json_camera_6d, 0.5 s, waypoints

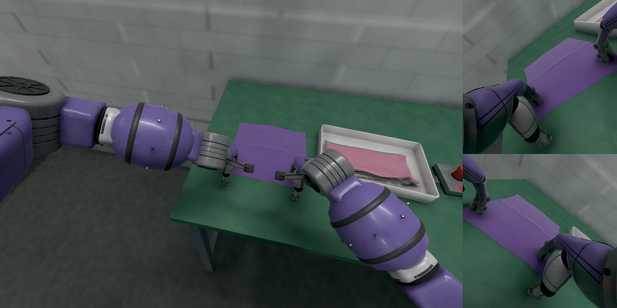R 184 91 606, -1 69 73, 21 -71 67, 61, tips 15 9 125, 24 84 125, 6 86 125, -10 40 66. L -8 55 637, -2 68 73, -21 71 -67, 60, tips 15 -9 125, 24 -84 125, 6 -85 125, -10 -40 66. Base. Head 12 50. Camera 541, 0 -64 -77
{"right": {"position": [0.184, 0.091, 0.606], "rotation": [-0.978, -0.160, 0.138, 0.211, -0.710, 0.672], "gripper": 0.061, "thumb": [0.015, 0.009, 0.125], "index": [0.024, 0.084, 0.125], "middle": [0.006, 0.086, 0.125], "ring": [-0.010, 0.040, 0.066]}, "left": {"position": [-0.008, 0.055, 0.637], "rotation": [0.978, 0.164, -0.132, -0.210, 0.711, -0.671], "gripper": 0.060, "thumb": [0.015, -0.009, 0.125], "index": [0.024, -0.084, 0.125], "middle": [0.006, -0.085, 0.125], "ring": [-0.010, -0.040, 0.066]}, "base": [0.000, 0.000, 0.000], "head": [0.209, 0.874]}

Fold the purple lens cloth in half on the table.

{"right": {"position": [0.184, 0.094, 0.606], "rotation": [-0.977, -0.161, 0.139, 0.212, -0.704, 0.678], "gripper": 0.058, "thumb": [0.015, 0.009, 0.125], "index": [0.024, 0.083, 0.125], "middle": [0.006, 0.080, 0.126], "ring": [-0.010, 0.040, 0.065]}, "left": {"position": [-0.009, 0.059, 0.636], "rotation": [0.978, 0.164, -0.131, -0.209, 0.704, -0.678], "gripper": 0.059, "thumb": [0.015, -0.009, 0.125], "index": [0.024, -0.083, 0.125], "middle": [0.006, -0.084, 0.125], "ring": [-0.010, -0.040, 0.065]}, "base": [-0.080, 0.000, -0.001], "head": [0.209, 0.873]}
